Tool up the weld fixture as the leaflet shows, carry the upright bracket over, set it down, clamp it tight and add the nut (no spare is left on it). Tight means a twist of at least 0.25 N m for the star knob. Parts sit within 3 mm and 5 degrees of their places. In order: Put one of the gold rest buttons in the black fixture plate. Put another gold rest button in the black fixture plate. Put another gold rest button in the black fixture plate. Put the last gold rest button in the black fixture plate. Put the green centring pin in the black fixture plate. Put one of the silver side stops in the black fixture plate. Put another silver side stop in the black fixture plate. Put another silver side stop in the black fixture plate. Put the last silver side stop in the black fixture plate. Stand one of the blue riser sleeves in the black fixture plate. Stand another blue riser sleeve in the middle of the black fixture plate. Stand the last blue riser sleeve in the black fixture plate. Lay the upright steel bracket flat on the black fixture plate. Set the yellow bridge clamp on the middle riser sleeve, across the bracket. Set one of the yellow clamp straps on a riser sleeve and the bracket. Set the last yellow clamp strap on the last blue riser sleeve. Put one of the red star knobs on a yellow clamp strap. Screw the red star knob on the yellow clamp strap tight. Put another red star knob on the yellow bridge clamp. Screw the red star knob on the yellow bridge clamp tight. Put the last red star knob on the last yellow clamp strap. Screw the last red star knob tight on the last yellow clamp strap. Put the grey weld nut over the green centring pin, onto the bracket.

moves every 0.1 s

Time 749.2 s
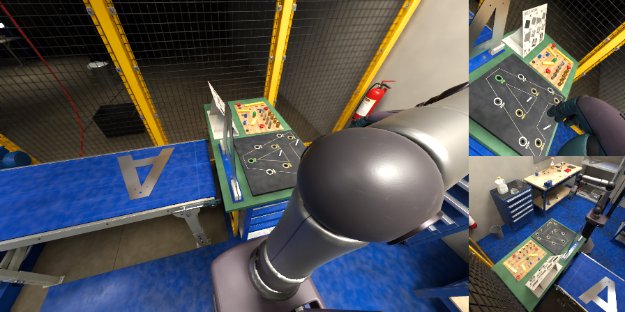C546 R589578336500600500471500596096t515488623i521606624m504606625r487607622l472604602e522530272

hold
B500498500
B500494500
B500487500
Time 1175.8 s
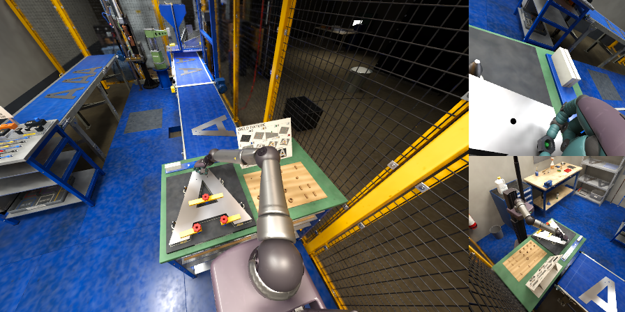C546 R439711411500600500407500537008t517531606i518563608m506545563r490543556l478541551e528615357

hold
hold
hold
R501501499t499503499i501494498
Rt500501499i500498499
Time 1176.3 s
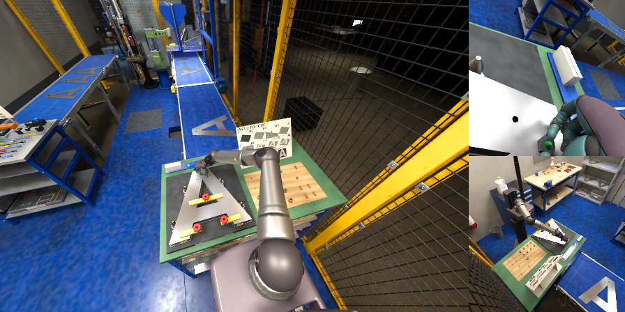C546 R439712411500600500407500537008t517531606i518563607m506545563r490543556l478541551e528616357

Rt500499500i500501500
Rt500497500i500503500
Rt499494502i499505501
R501500499
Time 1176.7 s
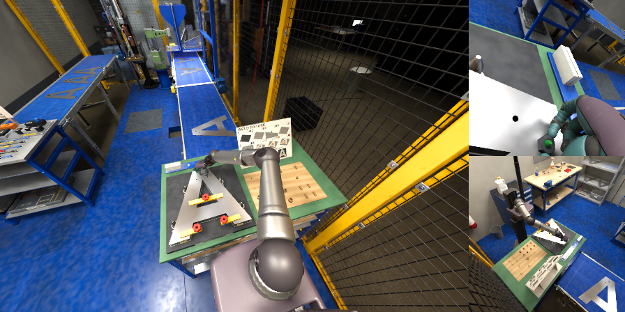C546 R439712411500600500407500537012t517528606i518565607m506545563r490543556l478541551e528617357

Rt499497500
Rt500497499i500503500
R501499499t500496499i500504500m500499502r500499502l500499501
R501489499i499505501m500499506r500497503l500499503
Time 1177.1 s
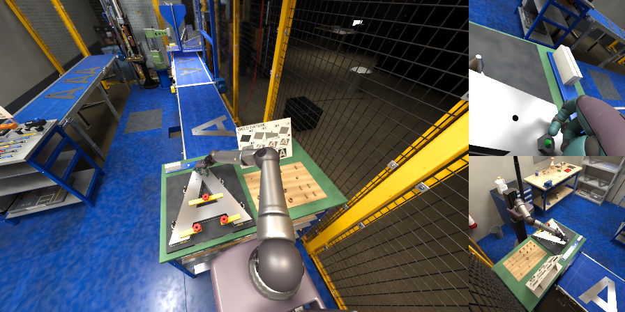C546 R440712411500600500407500537017t517524606i517568607m506544563r490543556l478541551e528617357

R500476499t500494501i499509501m500499508r500497504
R500462499t498488508i497517511r500499506l501499505
R501453499t499483515i498524517m500500505r500500505
R502446497t499474516i500525513r500499503l500500503
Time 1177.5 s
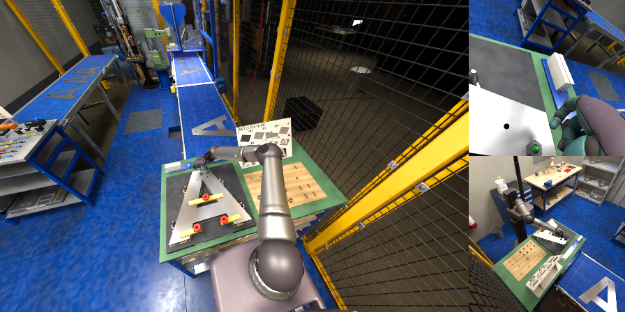C546 R439703411500600500407500537039t516512615i514589620m506543572r490540563l479540557e529609357

R503441494t501476509m500500503r500500502l500500502
R505441485t500486501i501507499r500500502l500500502
R508443475t499494498i500503499
R510450466t499498499
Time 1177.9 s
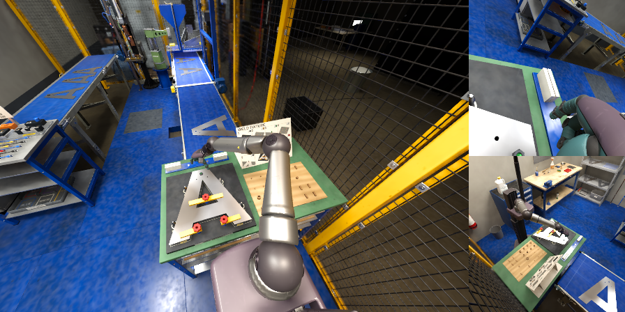C546 R441684407500600500407500537070t516490623i515605624m506543574r490540565l478540559e533595354

R512456462
R511466465
R510475471
R506485482
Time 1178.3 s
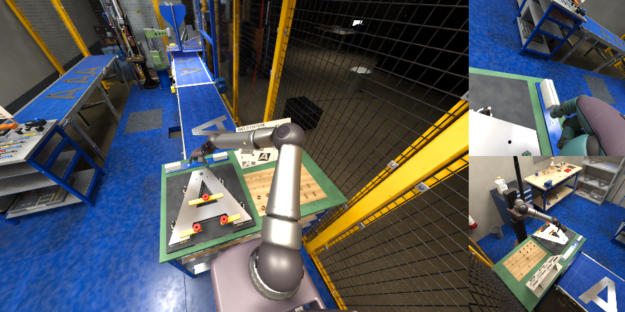C546 R443672398500600501407500537072t515488623i515606623m506543574r490540566l478540559e538580348

hold
R501497496
hold
hold
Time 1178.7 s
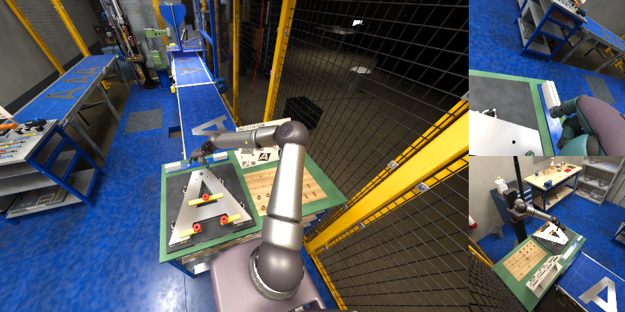C546 R444670394500600500407500537072t515488623i515606623m506543574r490540566l478540559e539578346

hold
R501499499
hold
R502499499
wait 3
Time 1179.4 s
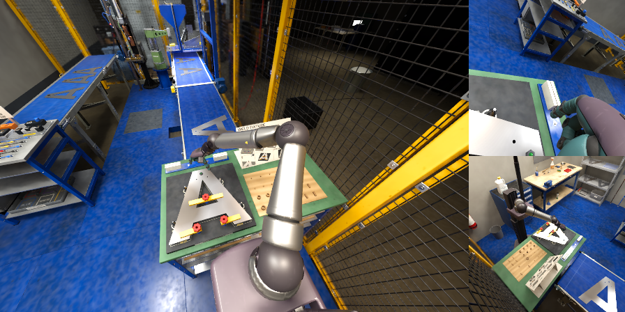C546 R445670394500600500407500537072t515488623i515606623m506543574r490540566l478540559e539578346

hold
hold
hold
hold
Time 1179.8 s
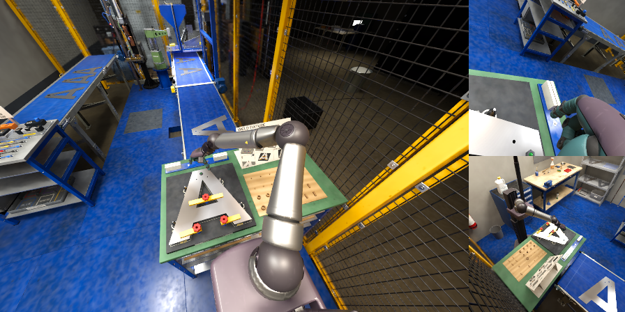C546 R445670394500600500407500537072t515488623i515606623m506543574r490540566l478540559e540578346

hold
hold
hold
hold
